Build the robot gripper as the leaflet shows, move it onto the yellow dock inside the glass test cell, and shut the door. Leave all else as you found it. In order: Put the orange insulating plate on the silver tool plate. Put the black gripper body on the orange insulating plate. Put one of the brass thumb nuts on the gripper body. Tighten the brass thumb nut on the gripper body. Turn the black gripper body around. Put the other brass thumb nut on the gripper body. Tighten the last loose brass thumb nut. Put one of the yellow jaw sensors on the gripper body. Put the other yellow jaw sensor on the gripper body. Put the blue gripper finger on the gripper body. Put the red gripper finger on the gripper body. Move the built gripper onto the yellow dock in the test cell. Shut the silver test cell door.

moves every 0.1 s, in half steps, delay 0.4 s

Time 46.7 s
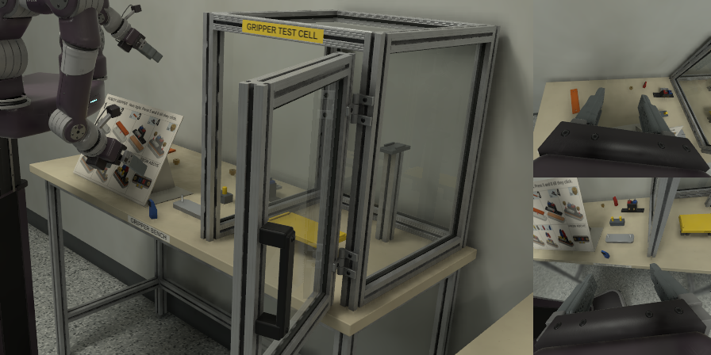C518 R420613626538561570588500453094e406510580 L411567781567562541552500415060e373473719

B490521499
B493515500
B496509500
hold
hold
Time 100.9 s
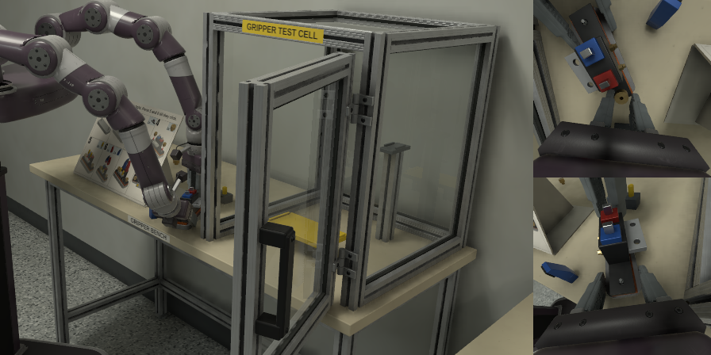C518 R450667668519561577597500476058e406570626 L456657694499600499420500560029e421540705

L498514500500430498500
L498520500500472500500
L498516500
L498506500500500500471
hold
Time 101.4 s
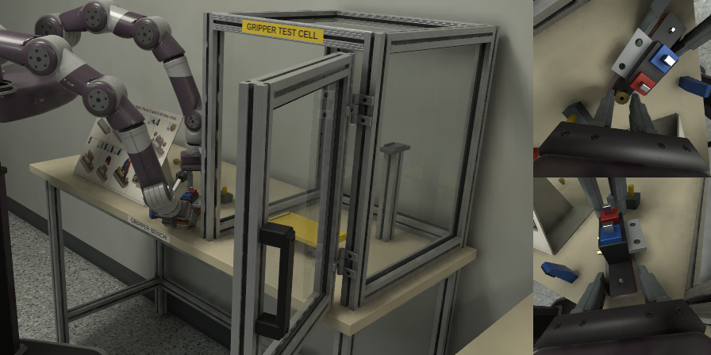C518 R450667668519561577597500476058e406570626 L456658694501600499404500471029e421541705

hold
hold
L496498501500508498500
L496498501500548500500
L498498500500592500500
L498498500500614500500
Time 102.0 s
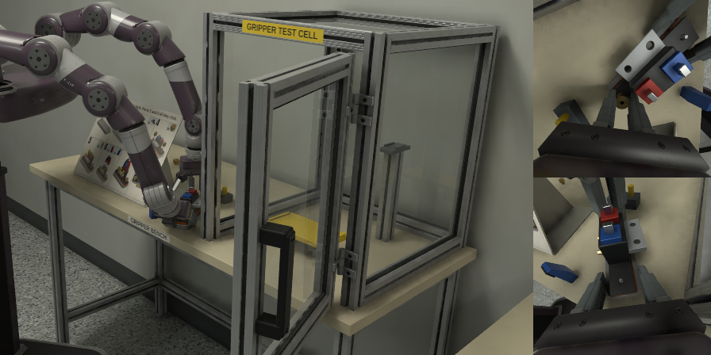C518 R450667668519561577597500476058e406570626 L456660694500600499405500468024e421543705

L498498500500616500500
L498498500500618500500
L498498500500620502500
L496498501498618502500
L496498501498616502500
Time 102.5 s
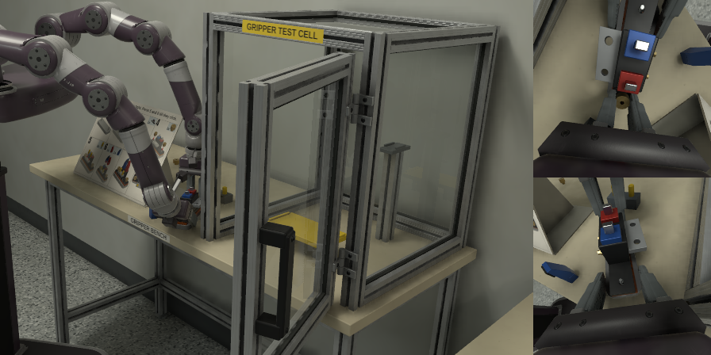C518 R450667668519561577597500476058e406570626 L456660694500600499409500541024e421543705

L496498501500618500500
L496498501500618500500
L498498500500620502500
L498498502500620502500
L498498502500618500500
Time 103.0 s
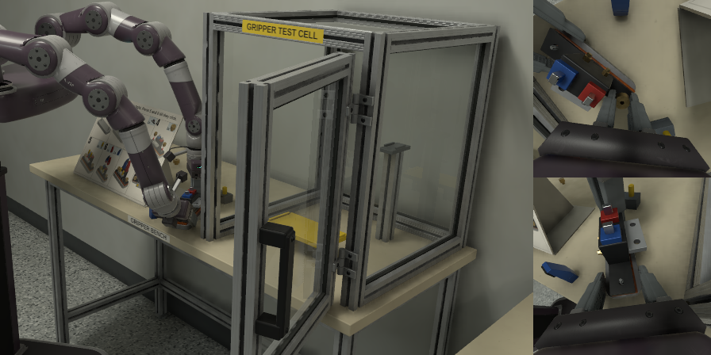C518 R450667668519561577597500476058e406570626 L456660694499600500493500600024e421544705

L498498502500618500500
L498498500500618502500
L498498500500620502500
L498498500498620502500
L498498500498618500500
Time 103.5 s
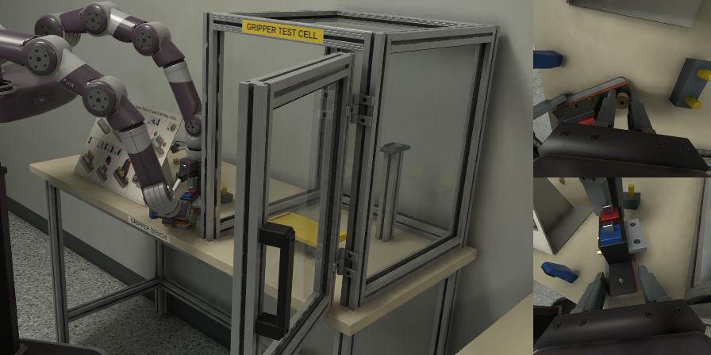C518 R450667668519561577597500476058e406570626 L456660694499600501584500554024e421544704

L498500500500618500500
L498498500500618502500
L498498500500618502500
L498498500500610502500
L498498500500570500500
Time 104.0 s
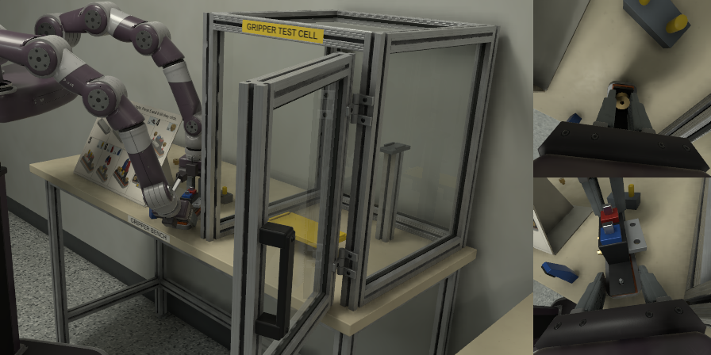C518 R450667668519561577597500476058e406570626 L456660694501600501588500452024e421543704

L498498500500528500500
hold
hold
L498498500500500500510
L498498500500500500505
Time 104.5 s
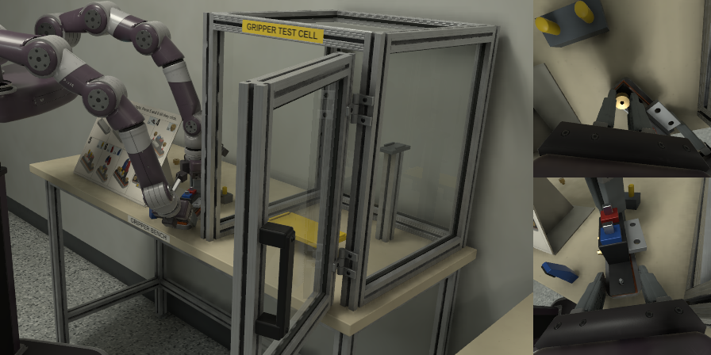C518 R450667668519561577597500476058e406570626 L456661694501600501532500405024e421543704

hold
hold
L498496500
L498486502
L498476500500492500500
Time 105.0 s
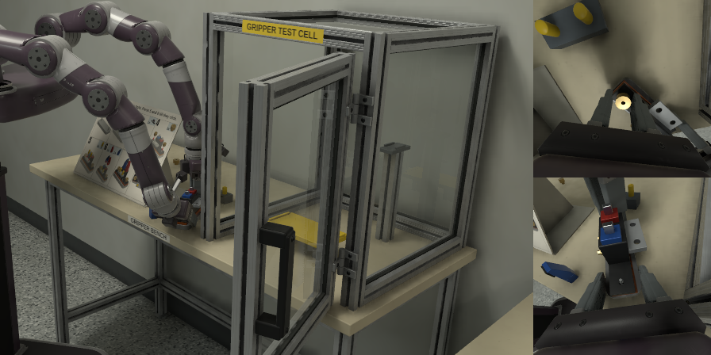C518 R450667667519561577597500476058e406570626 L456661694501600500532500405029e421543704

L498478500500452500500
L498486500500410500500
L498494502500386500500
L498498500500382500500
L498500500502380500500
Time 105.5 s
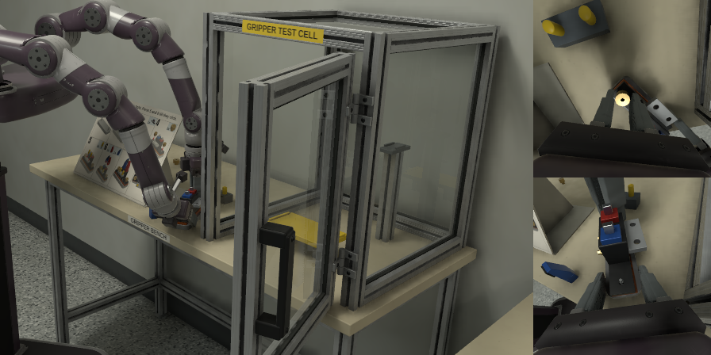C518 R450667667519561577597500476058e406570626 L456657694501600501544500410029e421540704

L496498501502380500500
L496498501500382500500
L496498501500382500500
L498498500500382500500
L498498500500380500500
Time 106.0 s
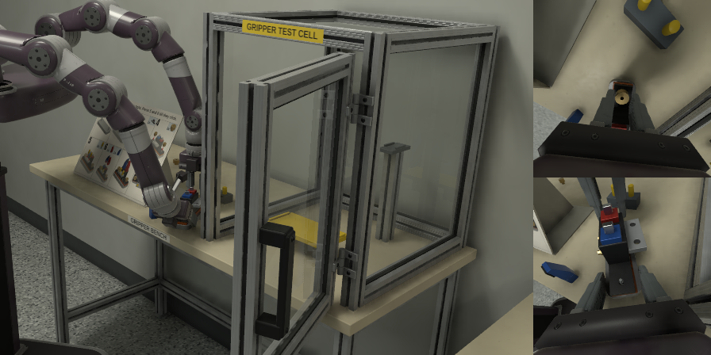C518 R450667667519561577597500476058e406570626 L456657694500600502600500494029e421540704

L498498500500382500500
L498498500502382500500
L498498500502382498500
L498498500500380498500
L498498500500380500500
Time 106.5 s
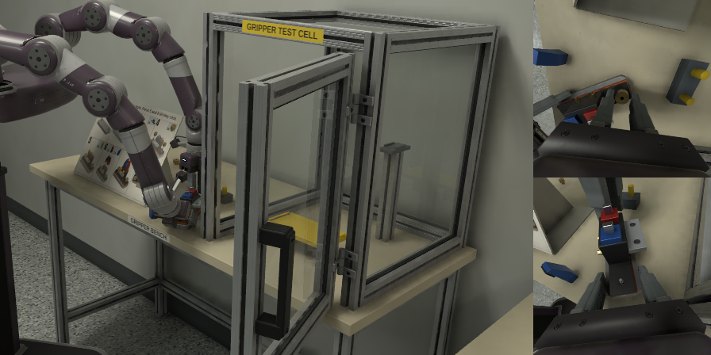C518 R450667668519561577597500476058e406570626 L456657694498600500553501585029e421540705

L498498500500382500500
L498498500500384498500
L498498500500382498500
L498498500500382500500
L498498500500380500500
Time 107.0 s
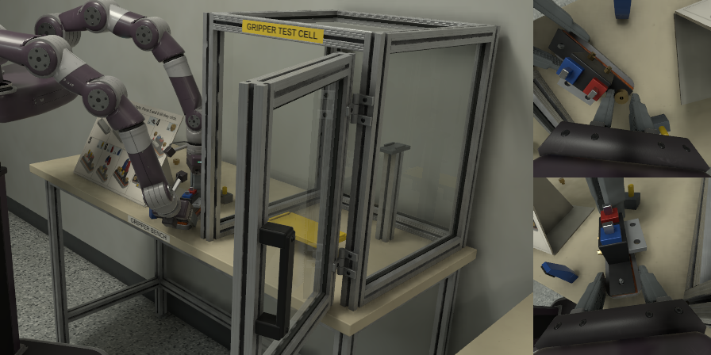C518 R450667668519561577597500476058e406570626 L456657694499600499451500587029e421540705

L498500500502380500500
L498504500502388500500
L498514500500428498500
L498520500500472498500
L498516500
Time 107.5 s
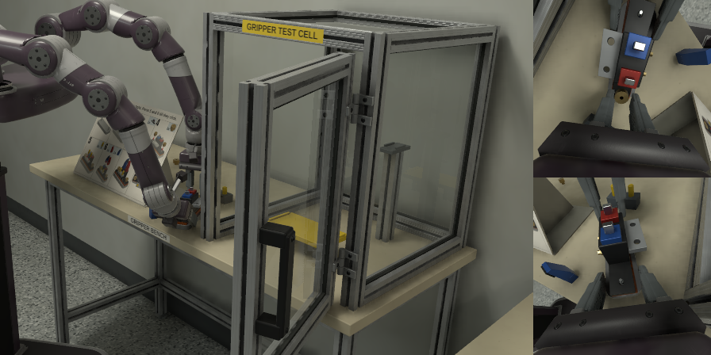C518 R450667668519561577597500476058e406570626 L456657694500600499400500499029e421540705

L500506500500502500471
hold
hold
hold
L498498500500508500500
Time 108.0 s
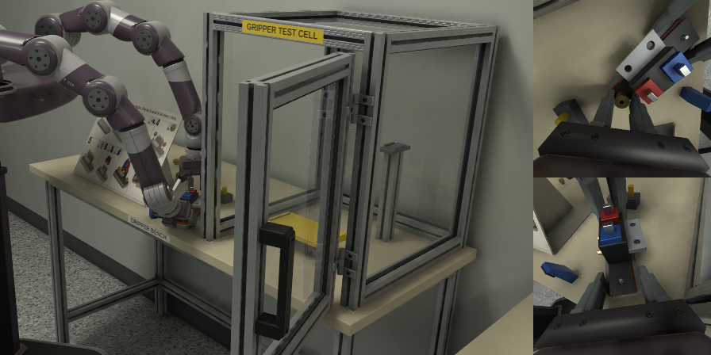C518 R450667668519561577597500476058e406570626 L456661694500600499405500467027e421544705

L498498500500548500500
L496498501500590500500
L496498501500614500500
L496498501498618500500
L496498501498618500500
L496498501500618502500
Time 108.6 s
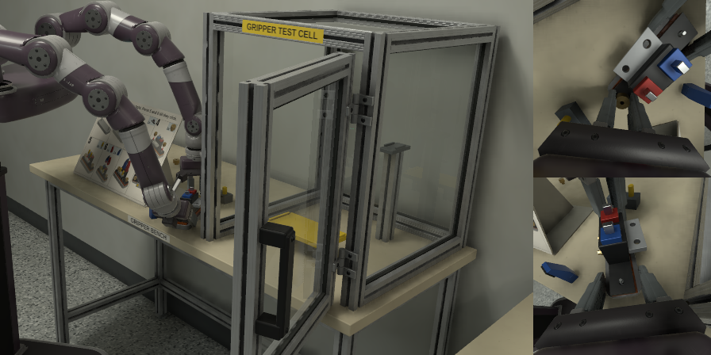C518 R450667668519561577597500476058e406570626 L456661694500600499401500490024e421544705

L496498501500620502500
L496498501500618500500
L498498500500618502500
L498498500500620502500
L498498502500620500500
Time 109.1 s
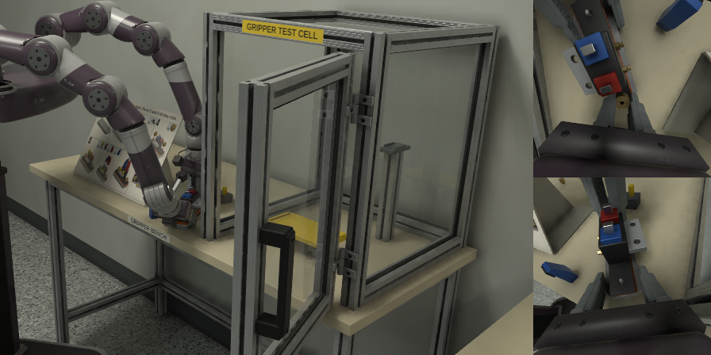C518 R450667668519561577597500476058e406570626 L456661694499600499443500582024e421544705

L498498502500620500500
L498498502500620500500
L498498502500620502500
L498498502500620502500
L498498502498618502500
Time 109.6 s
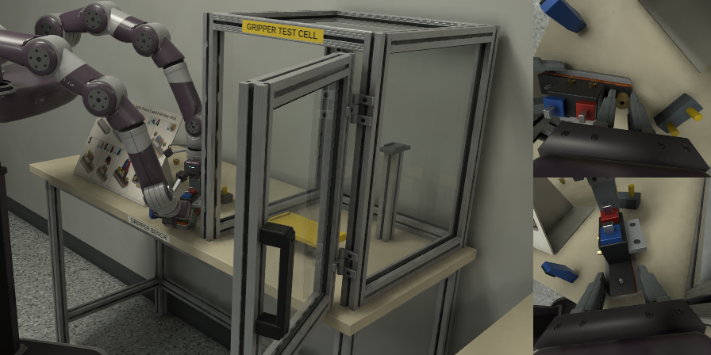C518 R450667668519561577597500477058e406570626 L456661694499600500544500590024e421544705

L498498500498618500500
L498498500500618500500
L498498500500620500500
L498498500500620502500
L498498500500618502500
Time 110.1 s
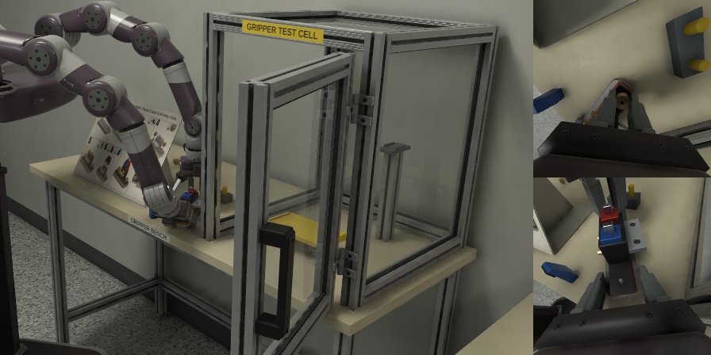C518 R450667668519561577597500476058e406570626 L456661694500600501600500504024e420544704

L498498500500612500500
L498498500500572500500
hold
hold
hold
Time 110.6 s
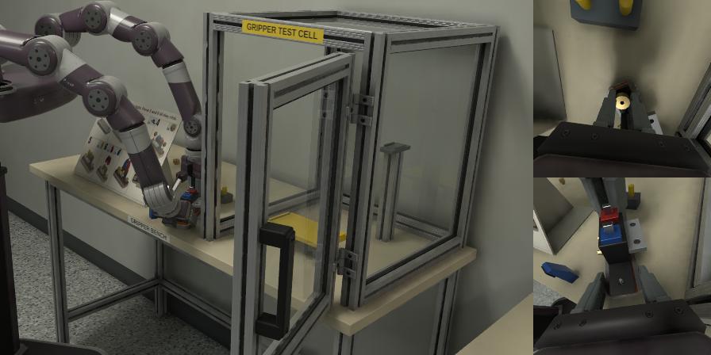C518 R450667668519561577597500476058e406570626 L456661694501600501551500414024e420544704

L498498500500500500510
L498498500500500500505
hold
L498498500
L498492500
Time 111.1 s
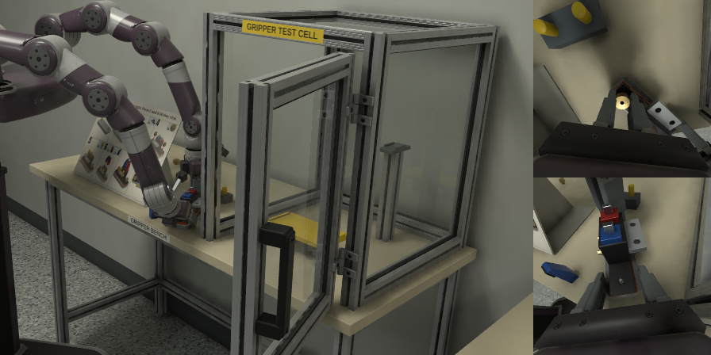C518 R450667668519561577597500476058e406570626 L456661694501600500532500405026e420544704

L498480500
L498476500500474500500
L498482500500430500500
L498490502500396500500
L498494502500384500500
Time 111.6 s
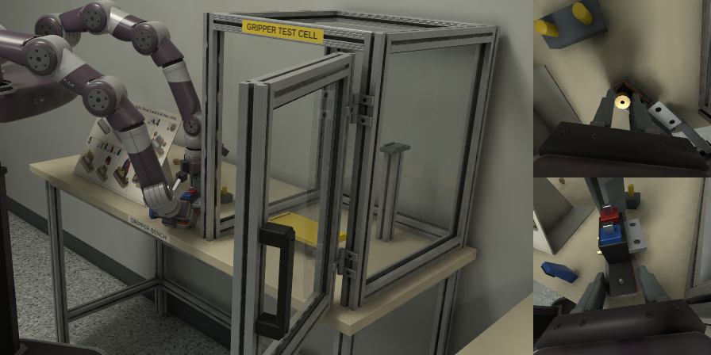C518 R450667667519561577597500476058e406570626 L456659694501600500532500405029e420542704

L498498500502380500500e506502499
L496500501502380500500
L496498501500380500500
L498498500500380500500
L498498500500382500500
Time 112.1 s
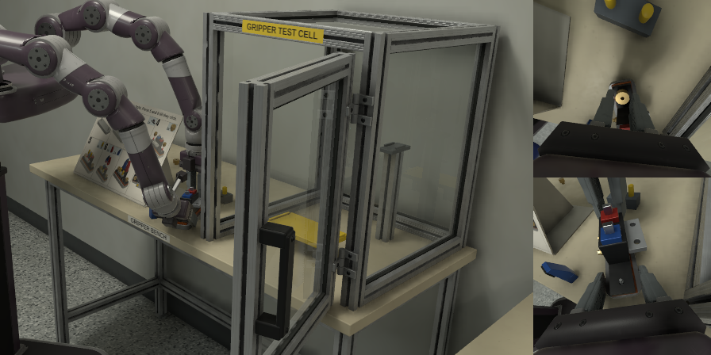C518 R450667668519561577597500476058e406570626 L456657695500600501592500462029e421540704

L498498500500382500500
L498498500500380500500
L498498500502382500500
L498498500502382500500
L498498500500380498500
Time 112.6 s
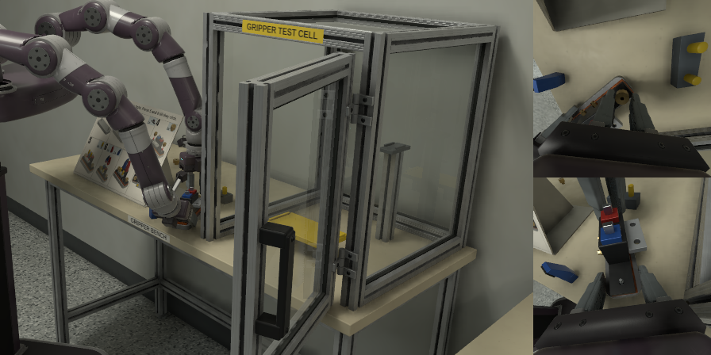C518 R450667668519561577597500476058e406570626 L456657695499600501577501563029e421540705

L498498500500382498500
L498498500500382500500
L498498500500382500500
L498498500500380498500
L498498500502382498500
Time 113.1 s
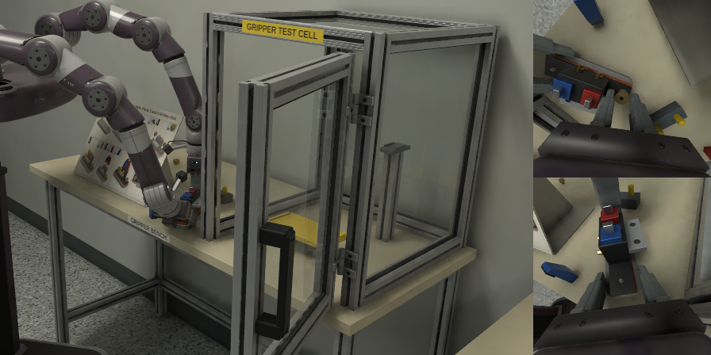C518 R450667668519561577597500476058e406570626 L456657694499600500482500598029e421540705

L498498500500382500500
L498500500500382500500
L498502500500382500500
L498508500500408500500
L498518500500452500500
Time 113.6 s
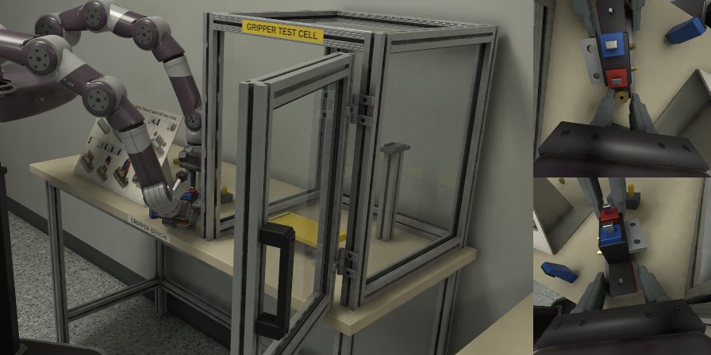C518 R450667668519561577597500476058e406570626 L456657694500600499405500531029e421540705

L498518500
L498510500
L498502500500500498471
hold
hold
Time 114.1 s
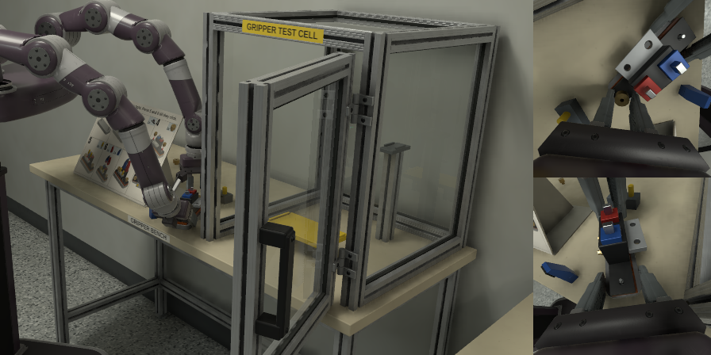C518 R450667668519561577597500476058e406570626 L456660694500600499405499468029e421543705

hold
L498498500500526500500
L498498500500572500500
L498498500500606500500
L498498500500616500500
L496498501500618500500
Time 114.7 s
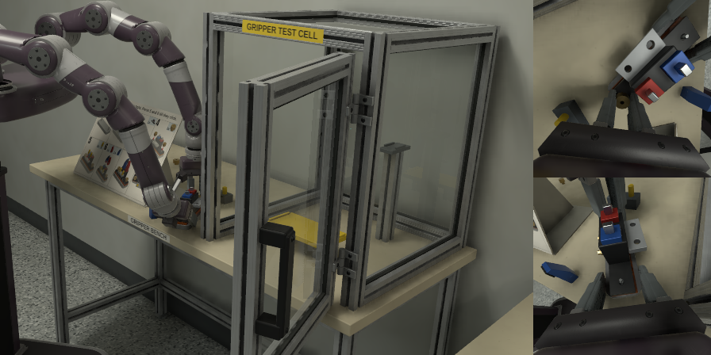C518 R450667668519561577597500476058e406570626 L456661694500600499405500470024e421544705

L496498501500618500500
L496498501500618500500
L496498501498620502500
L496498501498618502500
L496498501500618500500
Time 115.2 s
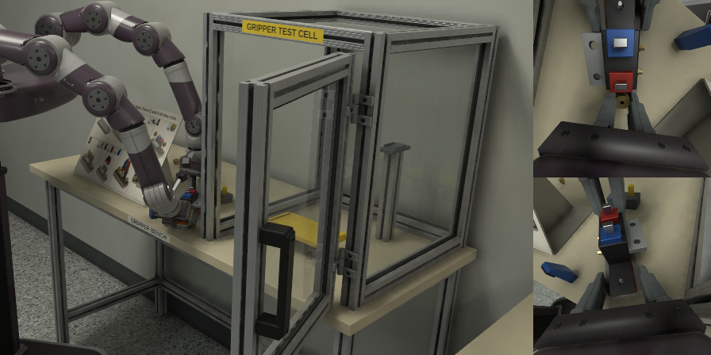C518 R450667668519561577597500476058e406570626 L456661694500600499420500560024e421544705

L496498501500618500500
L496498501500618500500
L497498503500620502500
L498498502500620502500
L498498502500618502500
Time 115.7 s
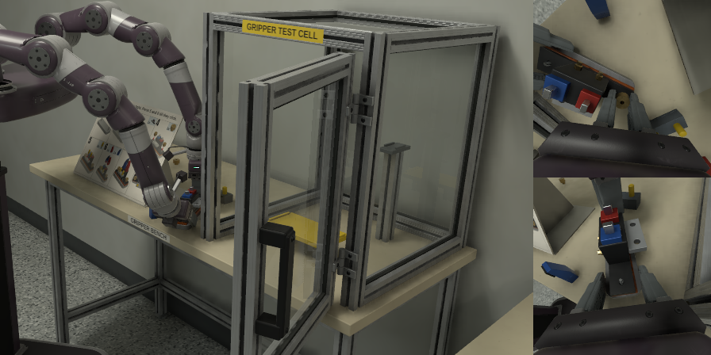C518 R450667668518561577597500477058e406570626 L456661694499600500514500599024e421544705

L498498502500618500500
L498498502500620500500
L498498502500618502500
L498498502500620502500
L498498502500618502500
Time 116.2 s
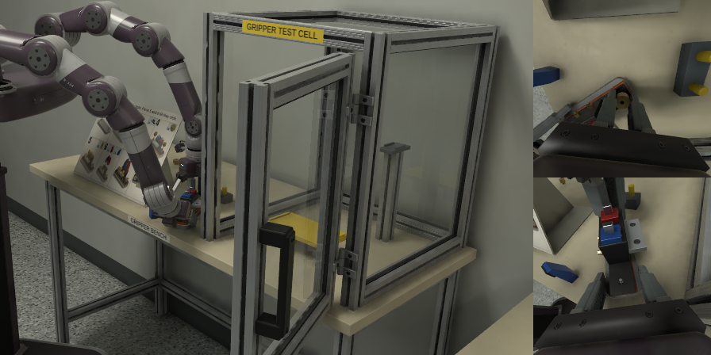C518 R450667668518561577597500476058e406570626 L456661694500600501594500535024e421544704

L498498502500620502500
L498498502500618502500
L498498502500594500500
L500498502500546500500
hold
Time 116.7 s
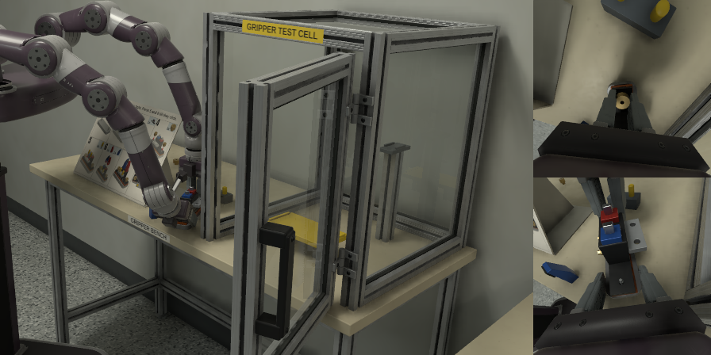C518 R450667668518561577597500476058e406570626 L456661694501600501576500435024e421544704

hold
L498498500500500500500
hold
hold
L498498500500498500510
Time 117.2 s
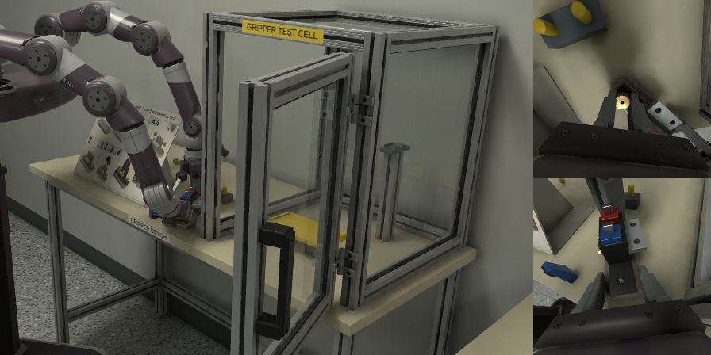C518 R450667668519561577597500476058e406570626 L456661694501600500531500405024e421544704

L498498500500498500505
L500498500500500500500
L500498500
L498492500
L498480500
L498476500500474500500
L498482502500428500500
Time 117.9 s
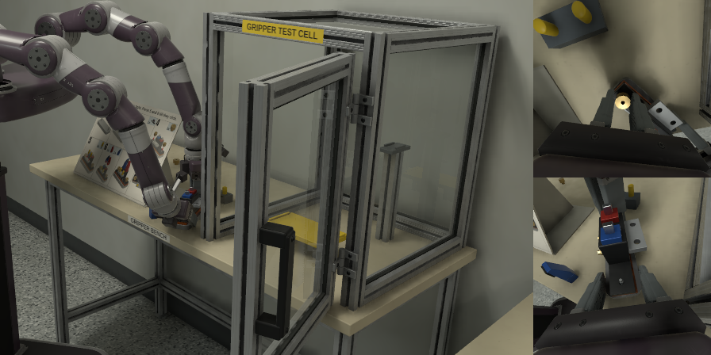C518 R450667667519561577597500476058e406570626 L456661694501600500532500405029e421544704

L498490502502394500500
L498496500502384500500
L498498500500382500500
L496498501500382500500
L496498501500382500500
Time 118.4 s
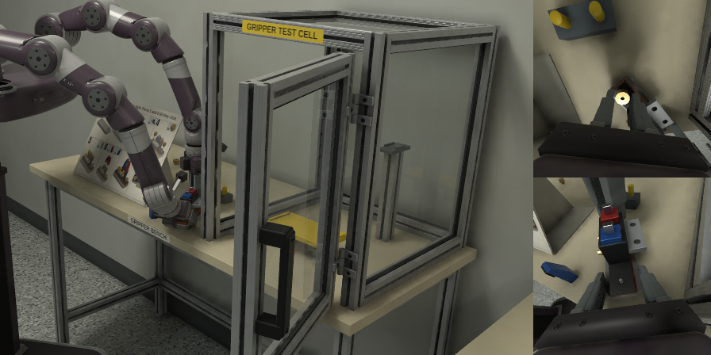C518 R450667667519561577597500476058e406570626 L456657695501600501561500420029e420540704

L498498500502380500500
L498498500502380500500
L498498500500380498500
L498498500500382498500
L498498500500382500500
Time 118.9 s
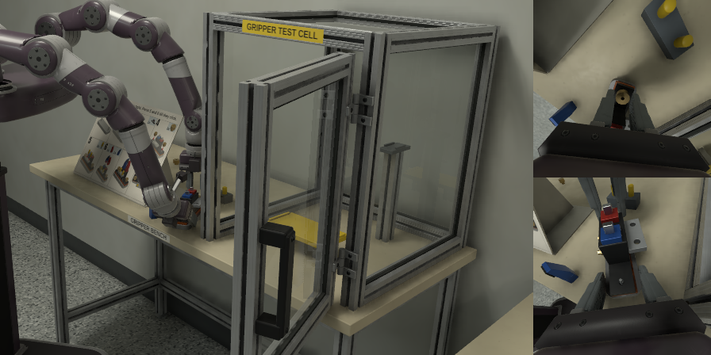C518 R450667667519561577597500476058e406570626 L456657694499600501599500514029e420541705

L498498500500384500500
L498498500500382500500
L498498500500382500500
L498498500500382500500
Re502502500 L498498500502382498500e506498499
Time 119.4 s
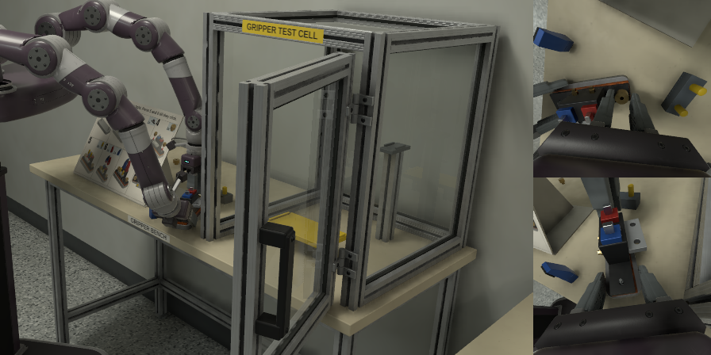C518 R450667668519561577597500476058e406570626 L456657694499600500534500594029e420541705

L498498500502382498500
L498498500500380500500
L498498500500382500500
L498500500500380498500
L498502500500380498500
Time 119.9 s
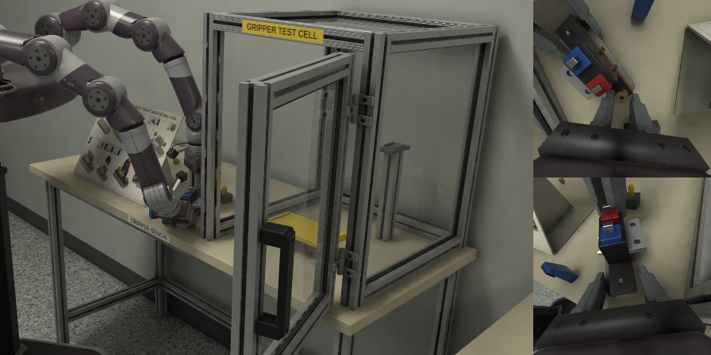C518 R450667668519561577597500476058e407570626 L456657694499600499434500575029e421540705

L498508500500406498500
L498518500500454500500
L498518500500488500500
L498510500
L498502500500500500471
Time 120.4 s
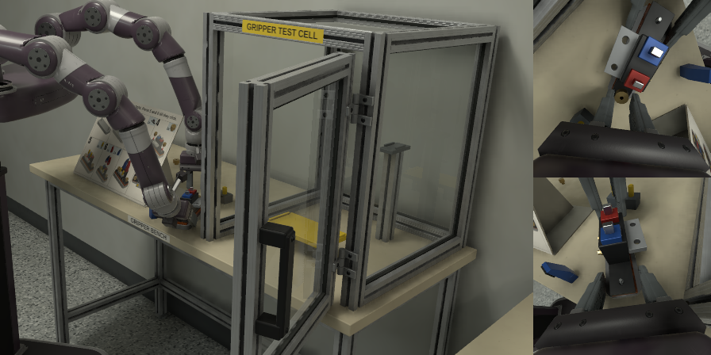C518 R450667668519561577597500476058e407570626 L456658694500600499402500479029e421541705

hold
hold
hold
L498500500500526500500
L498500500500572500500
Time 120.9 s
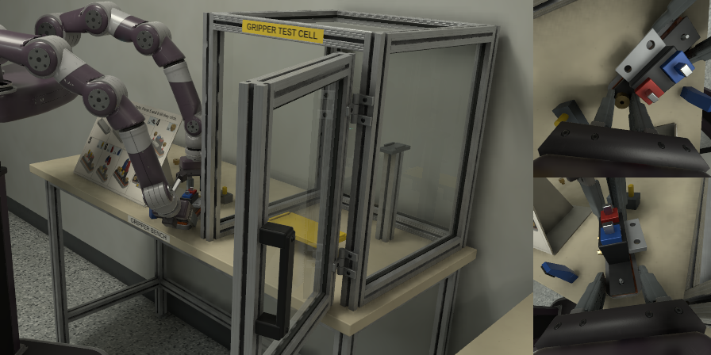C518 R450667668519561577597500476058e407570626 L456661694500600499405500468024e421544705

L498500500500606500500
L496500501500618500500
L496500501500620500500
L496500501500620500500
L496500501498618500500
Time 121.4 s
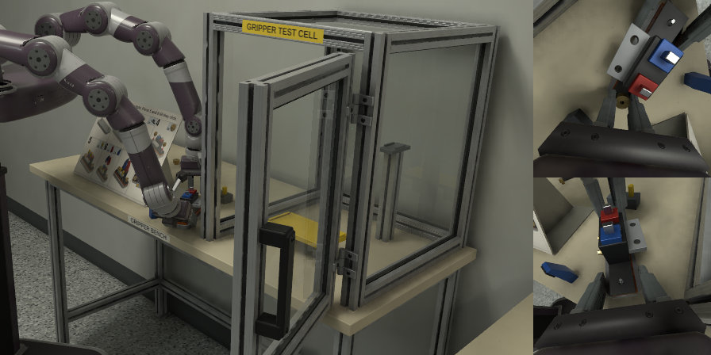C518 R450667668519561577597500476058e407570626 L456661694500600499401500510024e421544705

L496500501498618502500
L496500501500618502500
L496500501500616500500
L496500501500618500500
L497500503500620502500
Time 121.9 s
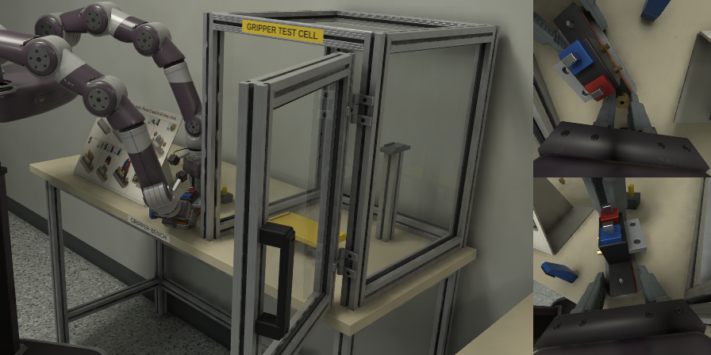C518 R450667668519561577597500476058e407570626 L456661694499600499462500593024e421544705

L497500503500620502500
L497500503500620502500
L497500503500618500500
L497498503500616500500
L498498502500620502500
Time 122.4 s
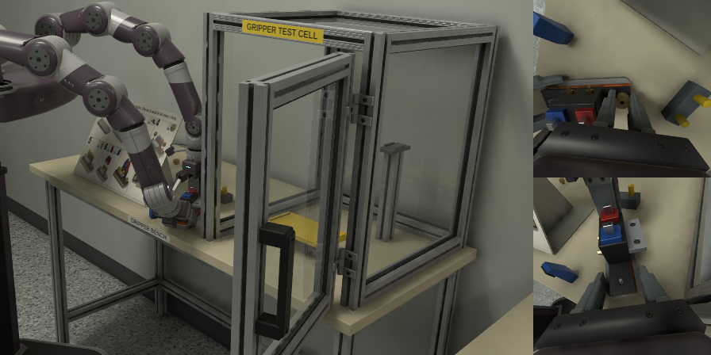C518 R450667668519561577597500476058e407570626 L456661694499600501562500578024e421544705

L498500502500618502500
L498500502500618502500
L498500502500620500500
L498498502500620500500
L498498500500618502500
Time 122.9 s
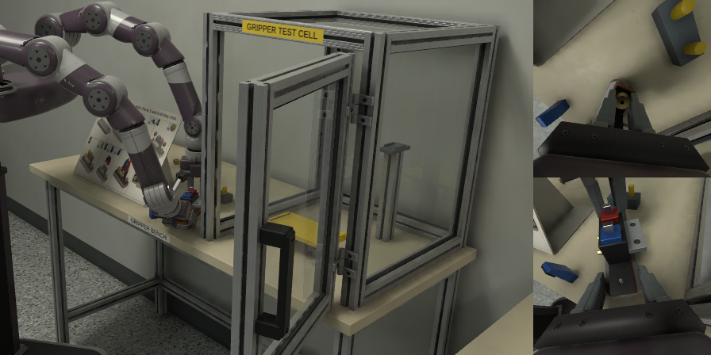C518 R450667668519561577597500476058e407570626 L456661694500600501599500483024e421544704

L498498500500594502500
L498498500500546500500
L498498502500512500500
hold
hold
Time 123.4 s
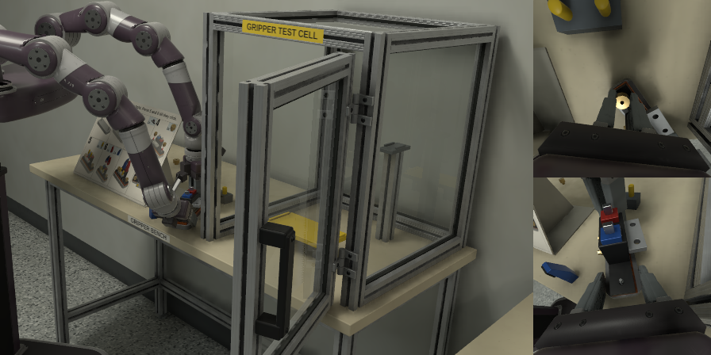C518 R450667668519561577597500476058e407570626 L456661694501600501538500407024e421544704

L498498500500500500510
L498498500500500500505
hold
hold
L500492500
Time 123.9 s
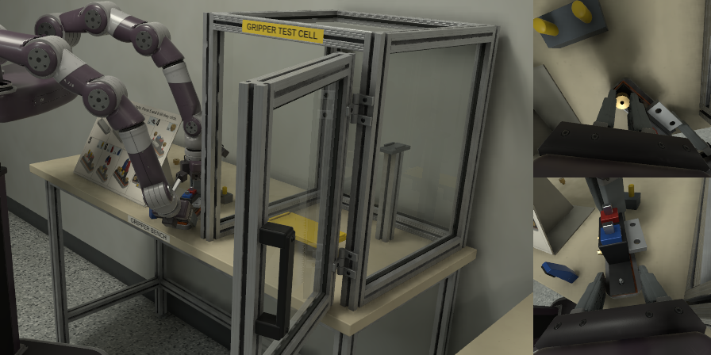C518 R450667668519561577597500476058e407570626 L456661694501600501532500405026e421544704

L498480500
L498474500500474500500
L498482500500428500500
L498492502500392500500
L498496502502380500500
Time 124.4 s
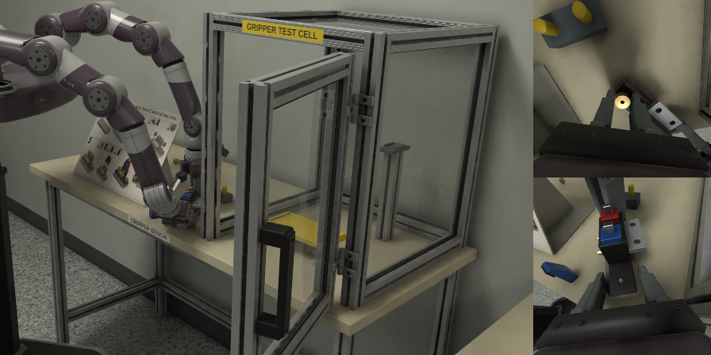C518 R450667667519561577597500476058e407570626 L456660694501600501533500405029e421542704

L498498500502380500500
L496498501502378500500
L496498501500378500500
L498498500500380498500
L498498500500380498500
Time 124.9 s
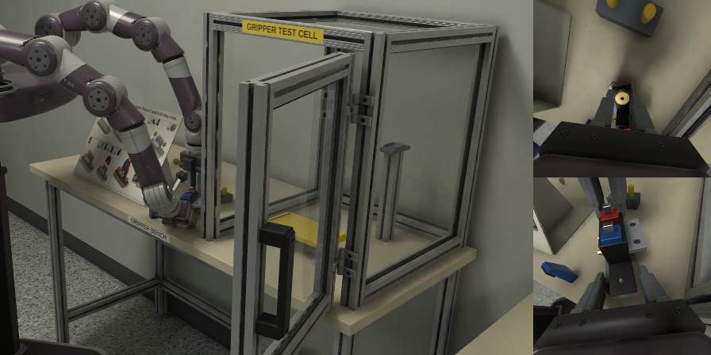C518 R450667668519561577597500476058e407570626 L456657694500600501593500464029e421541704

L498498500500380500500
L498498500500378500500
L498498500502380500500
L498498500502380500500
L498498500500380500500
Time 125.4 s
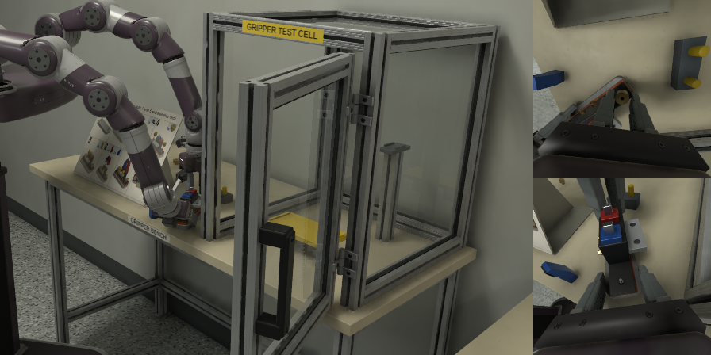C518 R450667668519561577597500476058e407570626 L456657694499600500574500567029e421541705

L498498500500378498500
L498498500500380498500
L498500500500380500500
L498502500500378500500
L498508500500406498500
